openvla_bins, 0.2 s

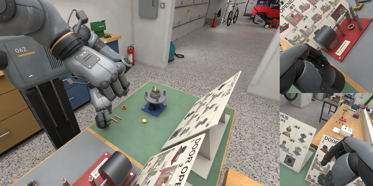R -62 -4 373, 19 61 77, 83 32 -46, 9, tips 17 28 124, 25 64 125, 6 44 75, -13 40 66. L -164 108 609, -1 82 57, -54 -49 69, 49, tips 16 -13 124, 26 -78 125, 6 -78 125, -13 -42 57. Camera 554, 0 -82 -57

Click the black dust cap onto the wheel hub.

128 128 128 128 128 128 24 128 128 128 128 128 128 128 128 128 128 128 128 155 107 139 127 122 124 92 128 128 128 128 128 128 128 128 128 128 128 128
